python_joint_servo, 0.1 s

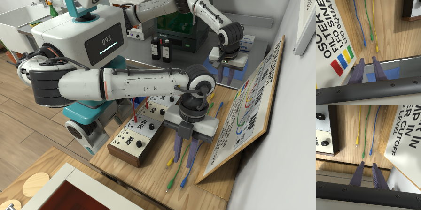R joints 111 22 -115 65 106 -91 -53, 576 -225 146, 0 -20 -98, 100 1 0, 28. L joints 110 16 -116 63 101 -94 -51, 581 215 142, 2 33 -94, -100 5 0, 28. Torso joints 359. Base. Camera 674 -510 657, -38 62 -69, 87 49 -4
right.servo_j([1.944, 0.385, -2.011, 1.141, 1.844, -1.587, -0.917])
right.gripper.move(0.028)
left.servo_j([1.922, 0.280, -2.023, 1.102, 1.762, -1.639, -0.897])
left.gripper.move(0.028)
torso.move(0.359)
base.move(0.000, 0.000, 0.000)

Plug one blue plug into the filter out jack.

right.servo_j([1.944, 0.385, -2.011, 1.140, 1.844, -1.587, -0.917])
left.servo_j([1.903, 0.237, -2.054, 1.119, 1.713, -1.636, -0.876])
left.gripper.move(0.019)
